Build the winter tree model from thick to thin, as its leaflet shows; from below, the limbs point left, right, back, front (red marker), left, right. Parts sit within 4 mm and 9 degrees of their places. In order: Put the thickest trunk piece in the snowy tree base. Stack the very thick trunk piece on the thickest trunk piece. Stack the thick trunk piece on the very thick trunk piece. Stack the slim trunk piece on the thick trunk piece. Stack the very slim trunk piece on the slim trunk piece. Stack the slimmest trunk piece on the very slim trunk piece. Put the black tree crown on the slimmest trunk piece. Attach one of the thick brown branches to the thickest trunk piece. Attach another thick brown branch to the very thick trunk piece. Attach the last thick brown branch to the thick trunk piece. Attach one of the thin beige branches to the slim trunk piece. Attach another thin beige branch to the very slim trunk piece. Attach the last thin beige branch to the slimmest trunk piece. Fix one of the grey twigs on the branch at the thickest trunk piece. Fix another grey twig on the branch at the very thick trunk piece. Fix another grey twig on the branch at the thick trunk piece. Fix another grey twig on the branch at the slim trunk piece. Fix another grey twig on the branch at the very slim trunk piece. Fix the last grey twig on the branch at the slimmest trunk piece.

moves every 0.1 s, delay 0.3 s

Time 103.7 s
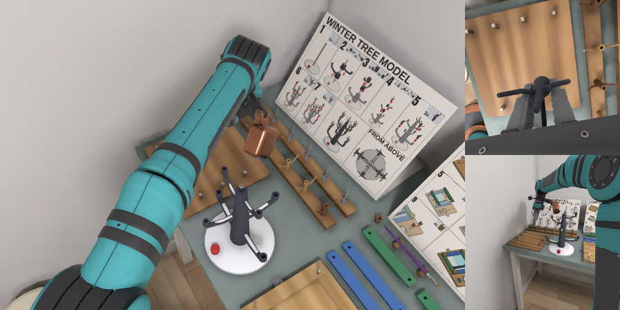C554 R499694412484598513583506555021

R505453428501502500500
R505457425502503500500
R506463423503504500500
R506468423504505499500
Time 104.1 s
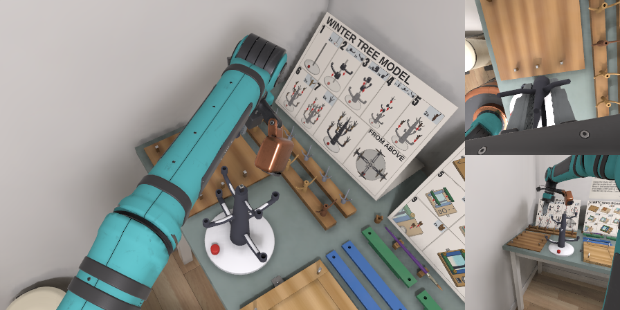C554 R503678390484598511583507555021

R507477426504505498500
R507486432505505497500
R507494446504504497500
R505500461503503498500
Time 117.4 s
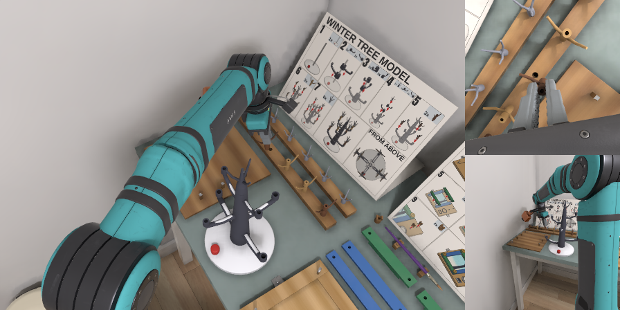C554 R523714414525597495482499402010

R447477444
R448477443
R455478445501500501500
R464482449502498503500
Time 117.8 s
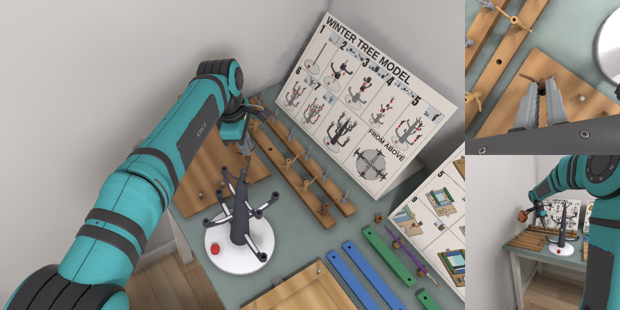C554 R508707399528596491477497403010

R476487458503497504500
R486493468503496504500
R493500479503497503500
R498506488502498502500
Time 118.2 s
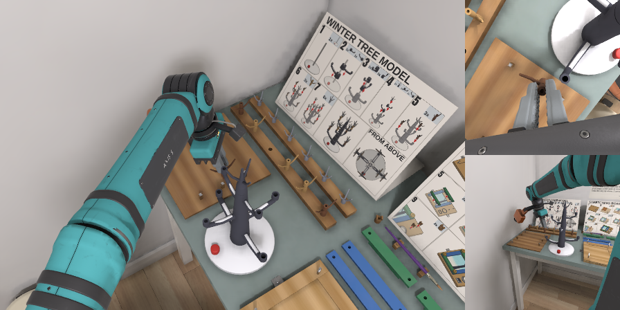C554 R494700382527596492478498402010

R500506494
R500504497
hold
hold
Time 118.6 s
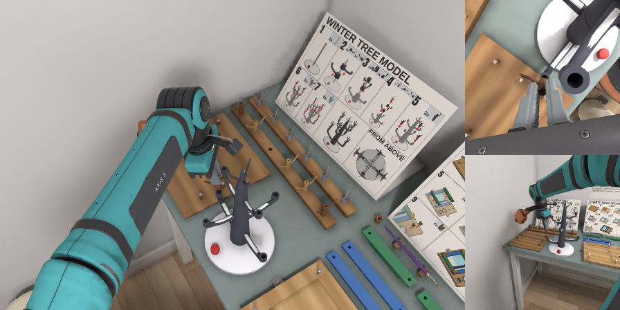C554 R492701375524597495481500402010

hold
R500500499
R501502500
R501504500
R501506500
R500506499
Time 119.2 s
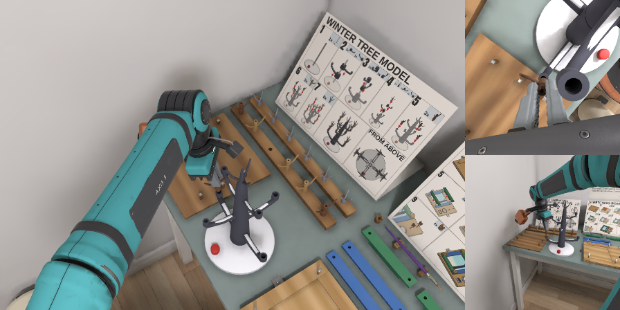C554 R492701375524597495481500402010

R499506498
R499506498
R500507498
R500506499
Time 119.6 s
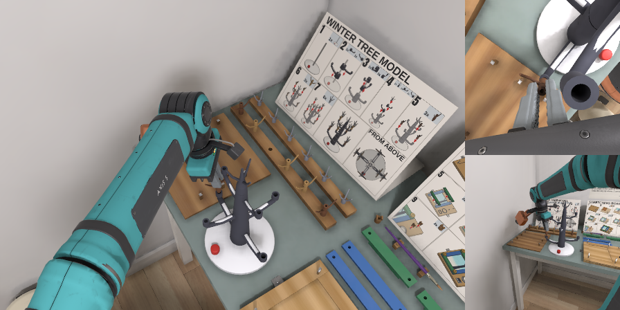C554 R492703375524597496481500402010

hold
hold
R500499499
hold
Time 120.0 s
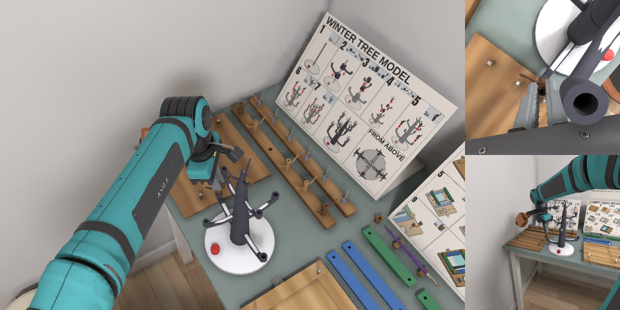C554 R492706375524597495481500402010

hold
hold
hold
R501499499
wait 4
R500498499
